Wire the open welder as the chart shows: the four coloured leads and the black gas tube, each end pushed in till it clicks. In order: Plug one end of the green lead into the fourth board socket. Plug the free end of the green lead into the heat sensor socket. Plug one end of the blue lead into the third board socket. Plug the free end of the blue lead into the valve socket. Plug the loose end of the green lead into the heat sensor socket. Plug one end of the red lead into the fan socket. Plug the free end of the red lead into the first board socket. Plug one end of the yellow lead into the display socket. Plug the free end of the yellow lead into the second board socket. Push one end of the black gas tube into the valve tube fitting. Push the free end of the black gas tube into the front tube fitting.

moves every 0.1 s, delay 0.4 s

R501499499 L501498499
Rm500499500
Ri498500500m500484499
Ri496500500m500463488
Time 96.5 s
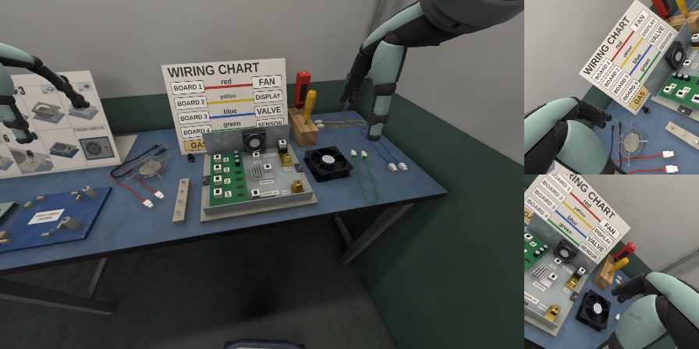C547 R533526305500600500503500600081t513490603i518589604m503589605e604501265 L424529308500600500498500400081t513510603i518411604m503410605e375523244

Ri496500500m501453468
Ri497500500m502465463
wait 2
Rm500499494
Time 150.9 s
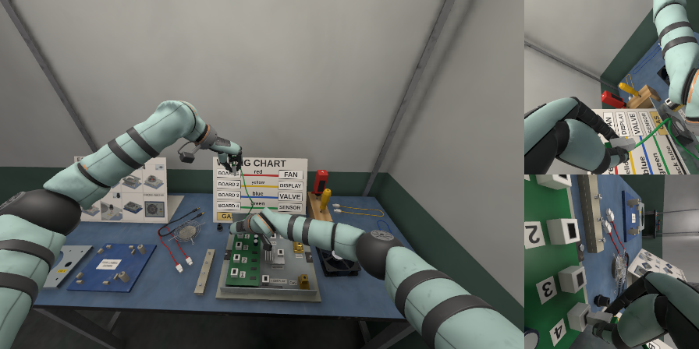C535 R478640360494579562400500490001t515529604i514547605m506538552e562582299 L479569360502598521404509472000t513469604i513451605m505463553e408554299

R501503499
hold
hold
R501500499
R501498499
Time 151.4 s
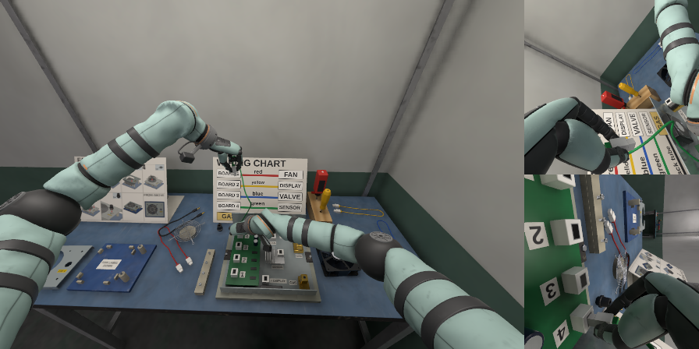C535 R478641360494578562400500490001t513529604i514547605m506538552e562583299 L479569360502598522404509472000t513469604i513451605m505463553e407554299

R501496499
R501495499
R501495498
hold
hold
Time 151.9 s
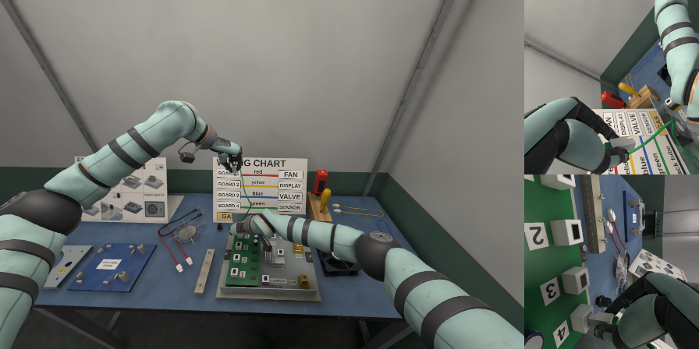C535 R478641360494579562400500490001t513529604i514547605m506538552e562583299 L479570361502598521404508472000t513469604i513451605m505463553e408554299

R501499498
hold
R500500498
R500501498
R501502498
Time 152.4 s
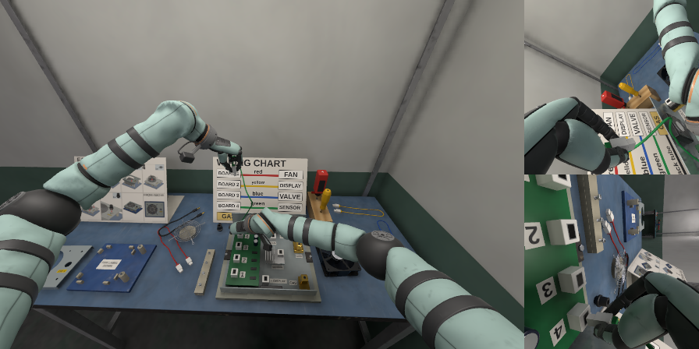C535 R478640360494579562400500490001t513529604i514547605m506538552e562582299 L479569360502598521404509472000t513469604i513451605m505463553e407554299

R501503498
R501503498
R501503499
hold
hold
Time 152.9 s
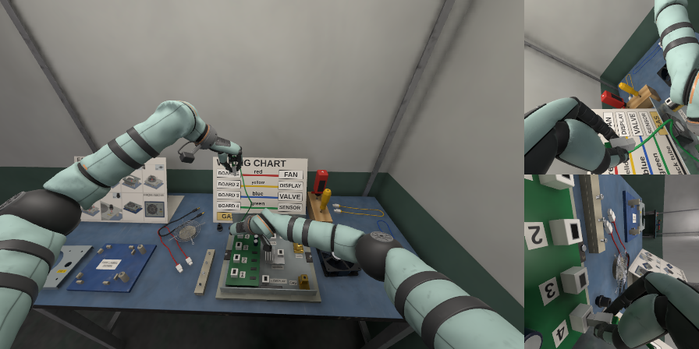C535 R478641360494578562401500490001t513529604i514547605m506538552e562583298 L479569360502598521404509472000t513469604i513451605m505463553e407554299

R501500499e499496502
R501497499
R501494500
R501492499
hold
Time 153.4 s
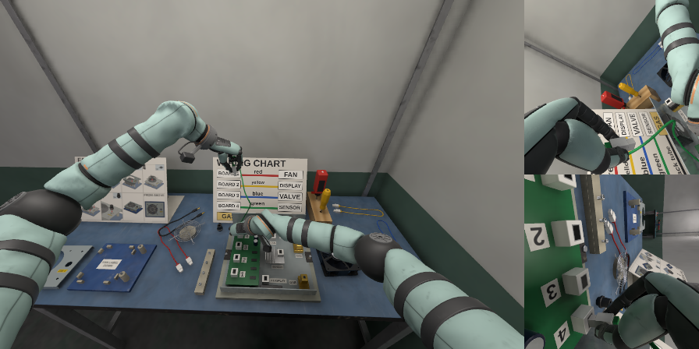C535 R478641360494578562400500490001t512529604i514547605m506538552e562582299 L479569361502598521404508472000t513469604i513451605m505463553e407554300

hold
hold
hold
R501498499
R501498499500501502500
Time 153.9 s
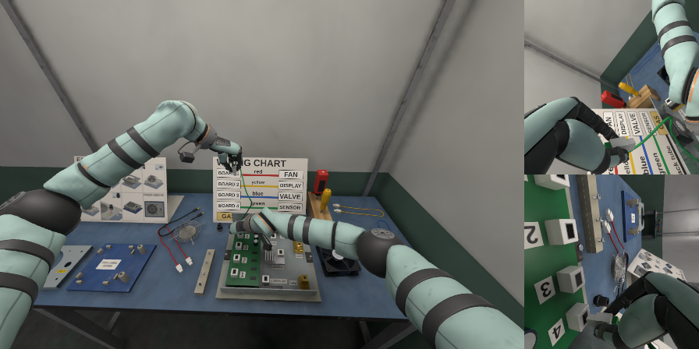C535 R478639360494579561400500490001t513529604i514547605m506538552e562581299 L479569360502598521404509472000t513469604i513451605m505463553e407554299

R502498498499505505500
R502499498499508507500
R503500498499508508500
R502499498499506507500
Rt505525489
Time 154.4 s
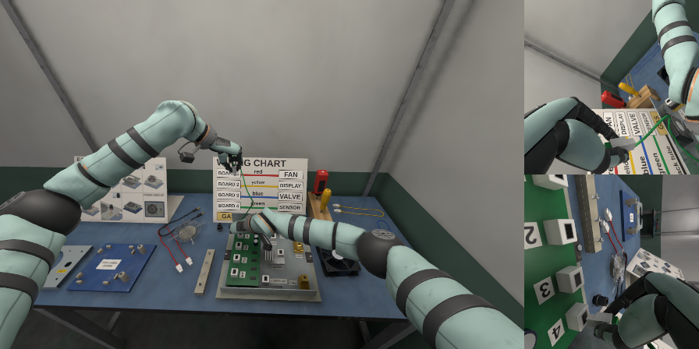C535 R478639360493579561400496493001t513529604i514547605m506538552e563583298 L479569360503598521404509472000t513469604i513451605m505463553e408554299

R501499499500501501500
hold
hold
R500499498501500499500
R499500497
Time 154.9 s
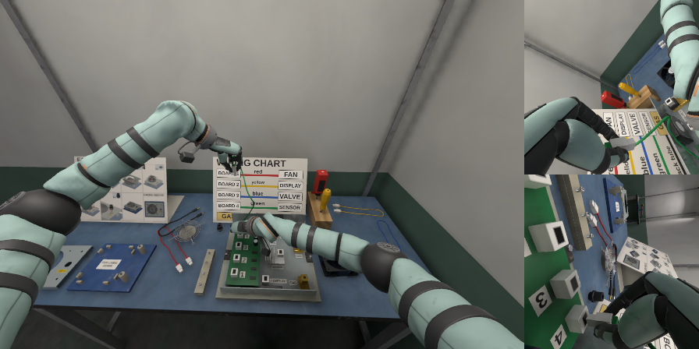C535 R479640360491579560401487503001t513529604i514547605m506538552e565588296 L479569360502598521404508472000t513469604i513451605m505463553e407554299

R499500498501500499500
R500500499
R501501499
R501502498
R500503498
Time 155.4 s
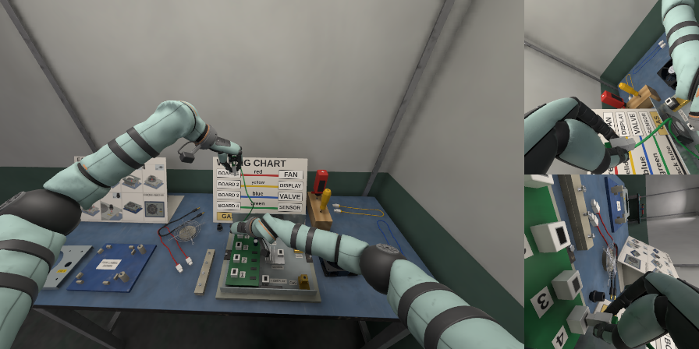C535 R478640360493579561401489503001t514529604i514547605m506538552e564589295 L479569360502598521404508472000t513469604i513451605m505463553e407554299

R500504499
hold
hold
hold
R501503499
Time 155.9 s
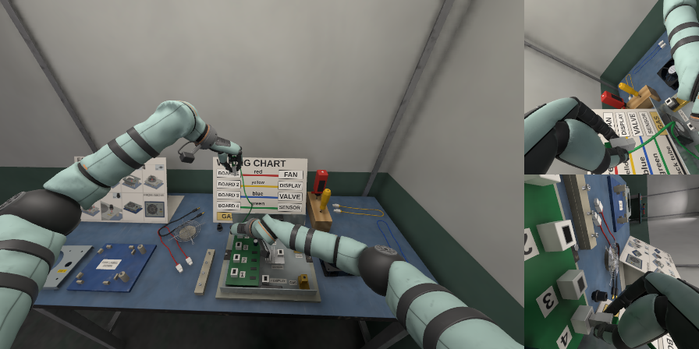C535 R478642360493579561401489503001t513529604i514547605m506538552e564590295 L479569360502598521404508472000t513469604i513451605m505463553e407554299

R501505498
R501506498
R501507499
R501509499
R500508499
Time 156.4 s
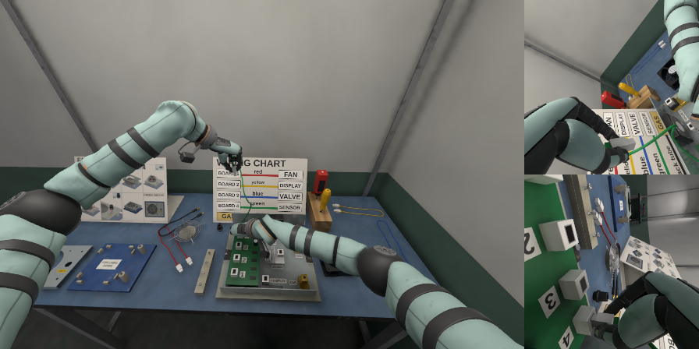C535 R478642360492578562401489502001t512529604i514547605m506538552e563590295 L479569361502598521404508472000t513469604i513451605m505463553e407554299

Rt505525489
R501506499
R501503499
R500500499
hold
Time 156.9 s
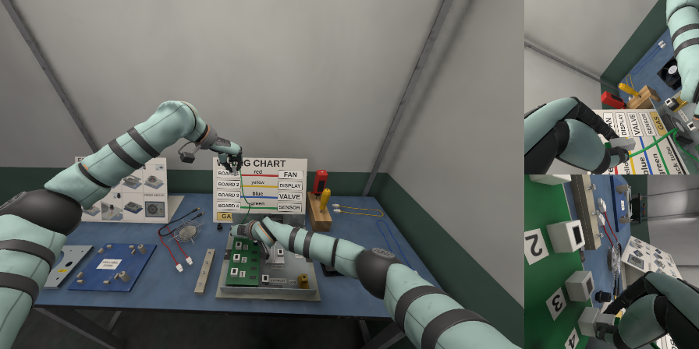C535 R478644360493578562401488503000t510529604i514547605m506538552e562591295 L479569361502598522404508472000t513469604i513451605m505463553e407554300

hold
R501501499
hold
hold
R501499499
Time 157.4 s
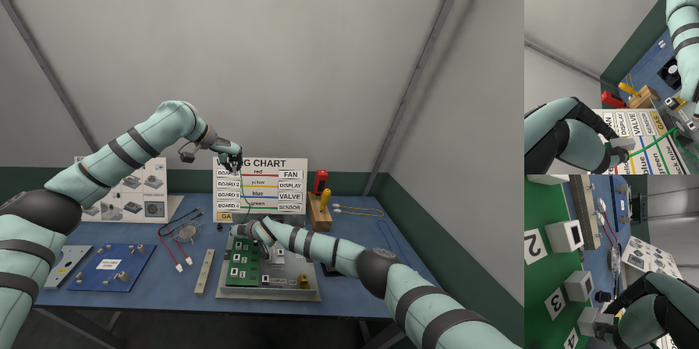C535 R478643360493578562401489503001t511529604i514547605m506538552e563591294 L479569361502598521404508472000t513469604i513451605m505463553e407554299

R501498499
hold
Rt503520492i503481491
Rt501507498i501493498
Rt500499500i500501500
Rt500499500
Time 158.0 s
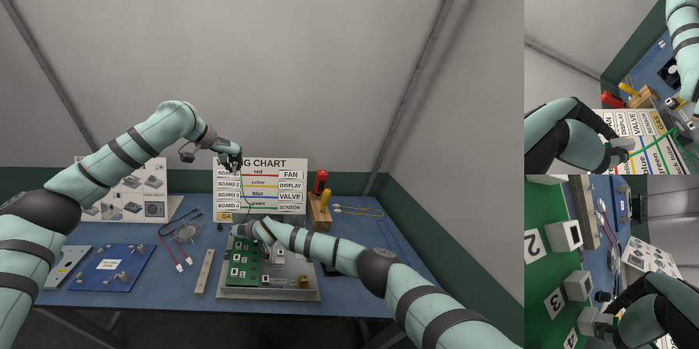C535 R478643360493579561401489503001t511529604i514547605m506538552e564591294 L479569360502598521404508472000t513469604i513451605m505463553e408554299

Rt500498500i500501500
R500499499t500498500i500502500
Rt500495500i499506500m500500501
Rt501494500i499507499m500500502
Rt501496500m500499506
Ri499503500m500500505
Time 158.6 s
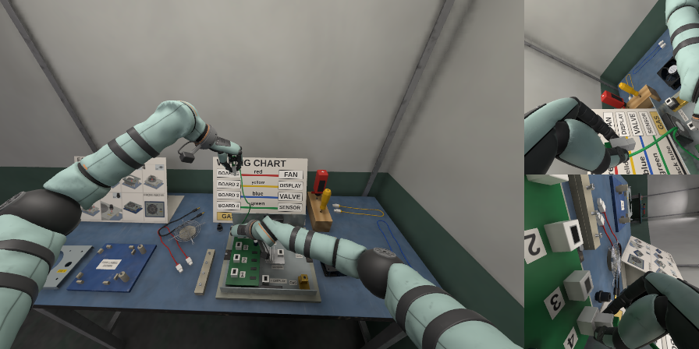C535 R478643360493579561401489503005t511526604i514550606m506538552e563591294 L479569360502598521404509472000t513469604i513451605m505463553e408554299

Rt501498500i500503500m500500505
R501498498t501495500i500505500m500500504
R501496496t501497500i500503500m500499503
R502491489t500494500i500506500m500499503
R503487483t500497500i500503500
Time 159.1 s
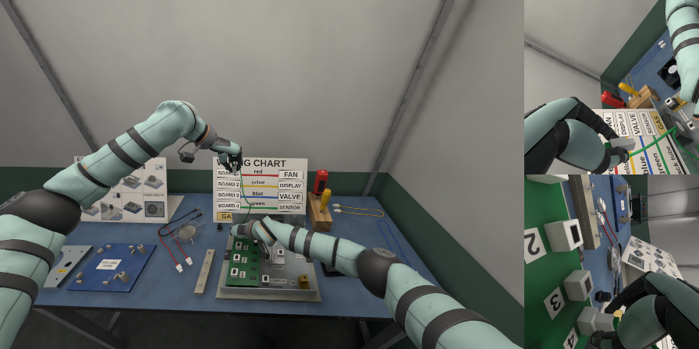C535 R478643360493579561401489503014t512521604i513558605m506537558e563591294 L479569360502598521404509472000t513469604i513451605m505463553e407554299

R504482478t500493500i500507500e515508493
R506478476t500497500i500502500e518508492 L502500499501500501500
R510474478t500493500i500507500 L504512500502500502500
R515471481 L507525501502500503500
R523469485 L511536503503500504500
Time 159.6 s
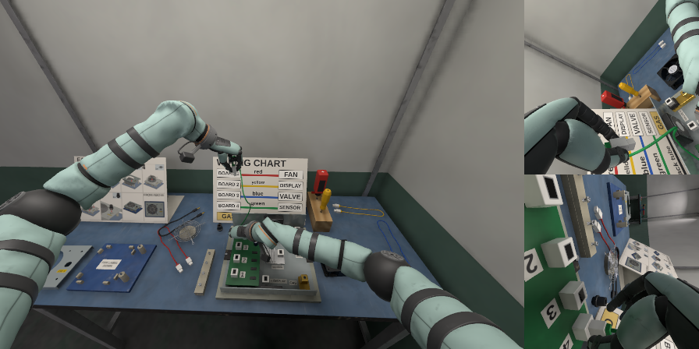C535 R479639353493579561401489503023t513515604i513564605m506536562e569593292 L479569360503598521404509472000t513469604i513451605m505463553e407554299

R530467489e534482501 L513545504504500505500
R537466492e538476500 L515548502505500506500
R541465494e539475496 L517548499506501505500
R541464495e538474493 L519548494506502504500
R539465495e535473491 L520547490507503504500
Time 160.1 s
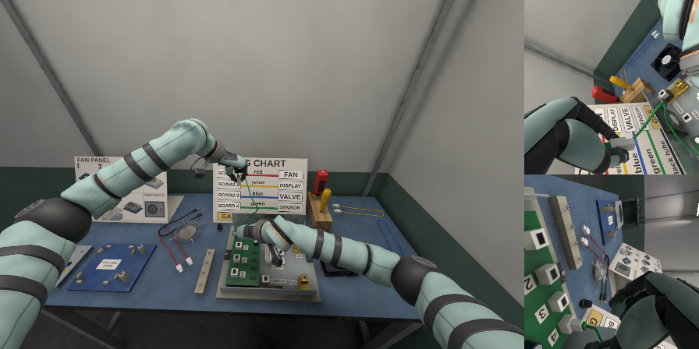C535 R490623344493578562401489503033t512508604i513571605m506536563e584590291 L483586362496597526404504473000t513469604i513451605m505463553e410562300

R539465495e534471489 L521544488507504504500e513532494
R539464496e533470486 L522542485508505503500
R539464496e530470484 L524540482508506502500
R538465495e528471481 L526537479508506501500
R532471495e523476482 L529533476509506500500
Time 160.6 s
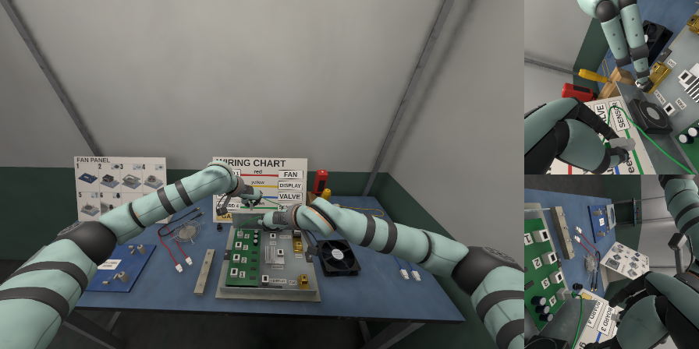C535 R512604341493578562401489503033t513508604i513571605m506536563e605575287 L493613360489592537403498477000t512469604i513451605m505463553e416578298

R525477495 L531526473509507499500
R513486497 L531516471509508498500
R503495499 L528507473508507498500
R499498500 L518508482505505498500
L507513492
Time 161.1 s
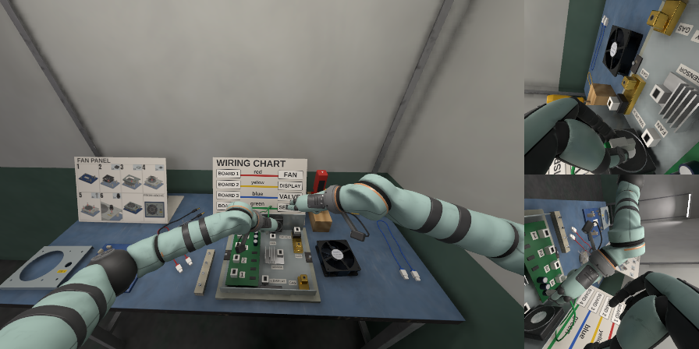C535 R530588339493578562401489503033t513508604i513571605m506536563e619562277 L508633349493585552401499489000t512469604i513451605m505463553e423594292

L500514497501501500500
L499511499
L499506499
hold
hold
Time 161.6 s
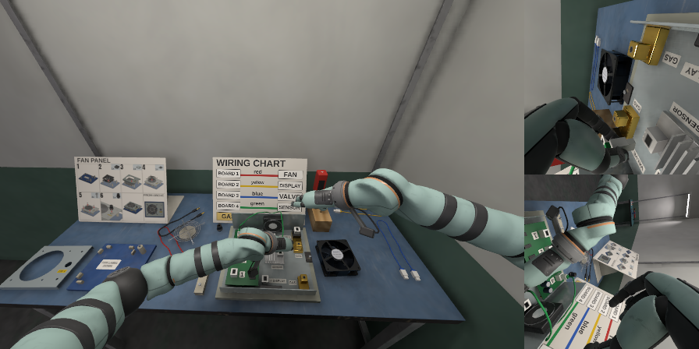C535 R531587339493579561401489503033t513508604i513571605m506536563e620561276 L517639342499580559400502496000t512469604i513451605m505463553e427602288

hold
hold
hold
R498499500 L498498500
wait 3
L499500498500500498500
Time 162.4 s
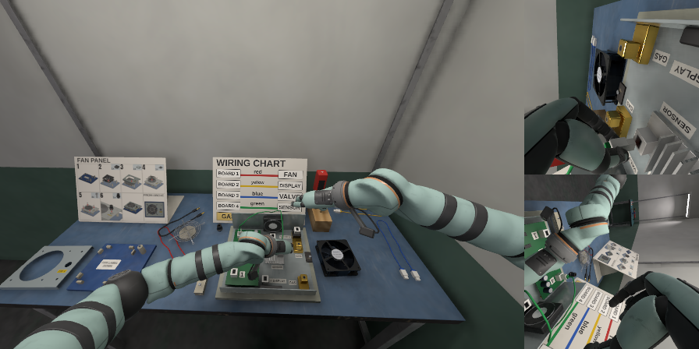C535 R531587340493579561401489503033t513508604i513571605m506536563e619561277 L517641342499580560400501497000t512469604i513451605m505463553e427602288

L499501497501500497500
L499500497
hold
L500499499
hold
Lt505473487
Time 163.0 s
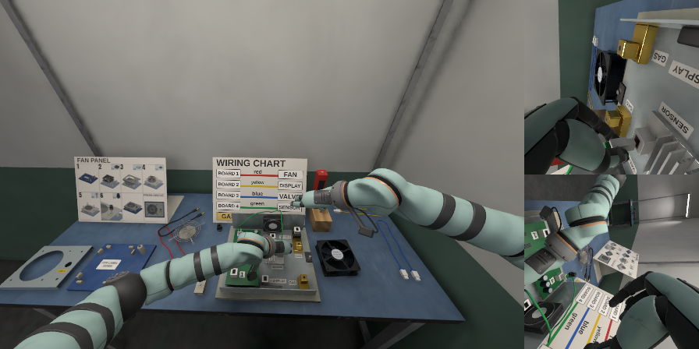C535 R531587340493579561401489503033t513508604i513571605m506536563e619561277 L517642342501580560400504497000t512469604i513451605m505463553e427603286

L499499499500501500500
L499500498
L500500498
L500501499
L499502499
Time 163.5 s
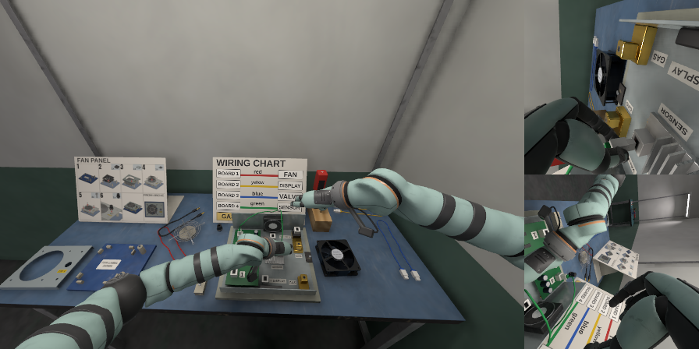C535 R531587340493579561401489503033t513508604i513571605m506536563e619561277 L517642342501580560400504497000t513469604i513451605m505463553e427603286

L500502499
L500503499
L500504499
L500504499
L500503500500500500500
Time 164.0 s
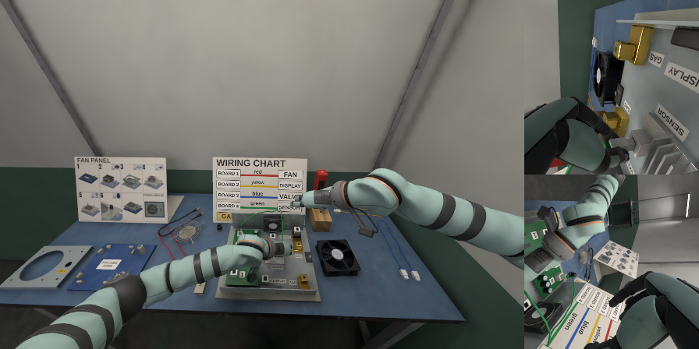C535 R531587340493579561401489503033t513508604i513571605m506536563e619561277 L517643341502580560400504497000t513469604i513451605m505463553e427604286

hold
L499501499
hold
L499503499
L499505499
